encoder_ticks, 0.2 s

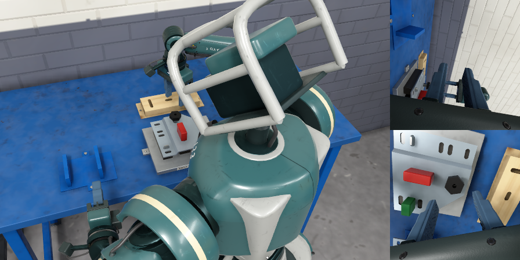R joints 77 50 -68 105 -95 104 147, 452 -233 167, 0 -1 -100, 100 -7 0, 52. L joints 63 80 -121 144 -78 -51 -146, 345 160 163, 83 -55 1, -1 0 100, 24. Torso joints 422. Base. Camera -186 436 920, 46 -55 -70, -75 -66 3
2921,2612,1276,3242,962,3233,3718,52,2762,2954,670,3684,1163,1467,384,24,422,0,0,2048

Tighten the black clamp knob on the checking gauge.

done
